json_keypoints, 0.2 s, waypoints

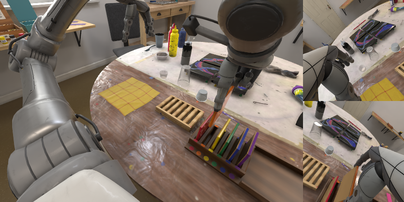R 432 145 199, 0 1 -100, 100 5 0, 59, tips 10 -1 134, 16 99 135, 7 48 68, -11 47 60. L 444 507 263, 0 0 -100, -100 0 0, 104, tips 9 10 133, 25 -112 135, 7 -113 135, -11 -113 131. Base. Head 48 40. Camera 110 66 414, 51 56 -65, 74 -67 0
{"right": {"points": [431.6, 144.6, 319.0, 392.8, 143.5, 198.8, 471.5, 147.3, 199.1], "thumb": [10.1, -1.1, 133.9], "index": [16.3, 99.3, 135.3], "middle": [6.8, 48.4, 67.9], "ring": [-10.7, 47.1, 59.9]}, "left": {"points": [444.6, 507.1, 382.8, 382.5, 506.8, 262.9, 506.2, 506.8, 262.7], "thumb": [8.8, 9.9, 133.1], "index": [24.9, -112.5, 134.8], "middle": [6.5, -112.6, 135.3], "ring": [-11.4, -113.2, 131.3]}, "base": [0.0, 0.0, 0.000], "head": [0.839, 0.706]}

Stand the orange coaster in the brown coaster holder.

{"right": {"points": [432.0, 139.0, 299.1, 400.5, 137.6, 179.1, 463.6, 140.6, 179.1], "thumb": [11.1, 17.9, 134.9], "index": [17.5, 80.8, 135.5], "middle": [6.8, 48.4, 67.8], "ring": [-10.7, 47.2, 59.9]}, "left": {"points": [444.7, 507.3, 382.6, 382.6, 507.1, 262.7, 506.3, 507.1, 262.5]}}
